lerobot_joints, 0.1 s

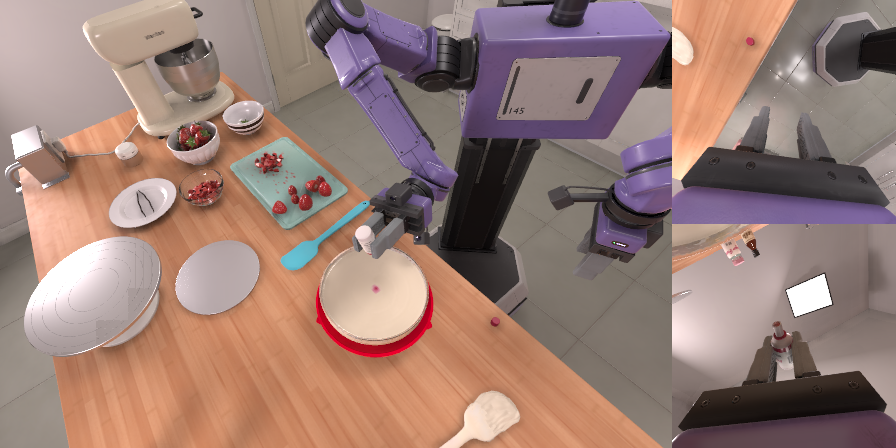R joints 146 45 16 130 -28 110 -70, 564 -360 1137, 86 -50 12, 46 86 23, 25. L joints 131 4 52 78 -15 -88 148, 517 -4 1066, 0 0 -100, -94 34 0, 40. Torso joints 755. Camera 883 -318 1593, -61 -17 -78, -15 98 -10
{"right_j1.pos": 145.9, "right_j2.pos": 44.8, "right_j3.pos": 15.8, "right_j4.pos": 129.8, "right_j5.pos": -28.4, "right_j6.pos": 109.6, "right_j7.pos": -69.8, "right_grip.pos": 26, "left_j1.pos": 130.8, "left_j2.pos": 3.9, "left_j3.pos": 52.4, "left_j4.pos": 77.9, "left_j5.pos": -15.0, "left_j6.pos": -87.9, "left_j7.pos": 148.1, "left_grip.pos": 43, "t1.pos": 755.5}

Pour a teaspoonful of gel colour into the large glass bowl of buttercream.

{"right_j1.pos": 147.1, "right_j2.pos": 50.4, "right_j3.pos": 17.0, "right_j4.pos": 130.6, "right_j5.pos": -26.9, "right_j6.pos": 105.5, "right_j7.pos": -65.0, "right_grip.pos": 19, "left_j1.pos": 130.8, "left_j2.pos": 3.9, "left_j3.pos": 52.4, "left_j4.pos": 77.9, "left_j5.pos": -15.0, "left_j6.pos": -87.9, "left_j7.pos": 148.1, "left_grip.pos": 43, "t1.pos": 755.4}
